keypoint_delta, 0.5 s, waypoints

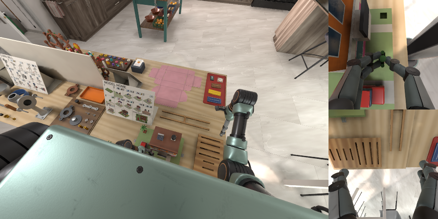R 348 645 299, 0 100 0, 26 0 97, 126, tips 0 -86 139, 12 84 140, -12 85 140. L -92 831 118, 53 84 -12, -33 7 -94, 6, tips 0 12 146, 12 -11 146, -12 -11 147. Base. Camera 887, 0 86 51, 100 0 0

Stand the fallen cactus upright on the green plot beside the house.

R501500500499501500499501500t500499500i500500500m500499500 L518509500501500505497501494t500491496i500507497m500505498 B500500500
